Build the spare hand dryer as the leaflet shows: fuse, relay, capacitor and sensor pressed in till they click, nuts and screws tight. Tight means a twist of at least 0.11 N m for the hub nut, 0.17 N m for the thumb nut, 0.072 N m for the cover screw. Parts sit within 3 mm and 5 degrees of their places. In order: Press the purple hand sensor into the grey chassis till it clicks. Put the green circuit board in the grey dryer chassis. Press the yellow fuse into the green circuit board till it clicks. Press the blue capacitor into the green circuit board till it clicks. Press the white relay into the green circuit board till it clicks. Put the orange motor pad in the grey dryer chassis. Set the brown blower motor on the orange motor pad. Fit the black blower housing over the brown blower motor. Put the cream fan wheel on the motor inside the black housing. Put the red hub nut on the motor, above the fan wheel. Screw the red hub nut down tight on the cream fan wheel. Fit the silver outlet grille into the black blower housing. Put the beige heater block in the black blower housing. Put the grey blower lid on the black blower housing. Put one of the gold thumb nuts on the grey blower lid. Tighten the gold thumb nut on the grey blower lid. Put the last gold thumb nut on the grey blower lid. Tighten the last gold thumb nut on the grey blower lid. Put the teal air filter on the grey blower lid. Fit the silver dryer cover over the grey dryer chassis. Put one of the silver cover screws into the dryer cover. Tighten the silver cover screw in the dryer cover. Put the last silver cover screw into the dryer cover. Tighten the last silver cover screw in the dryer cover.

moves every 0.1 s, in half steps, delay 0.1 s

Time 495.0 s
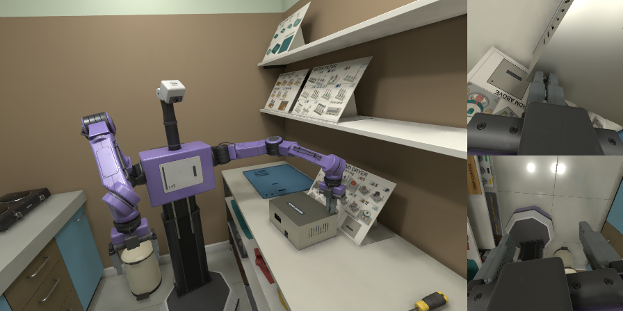C517 R420618380500600500412500453094e380520440 L599637458500600500451500587007e551576527

L496500498500654500500
L496500498500654500500e502518503
L497500500501654502500
L497500500501646502500
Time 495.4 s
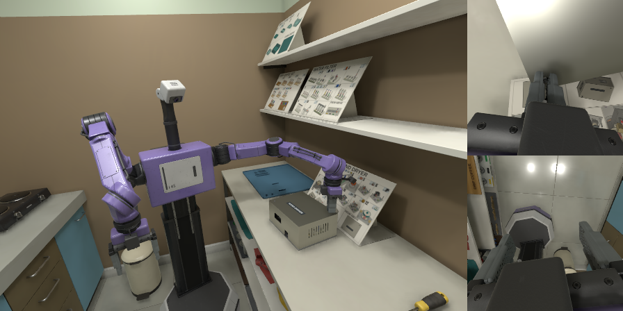C517 R420618380500600500412500453094e380520440 L599637458501600500530500595007e551578527

L497500500501608502500
hold
hold
hold
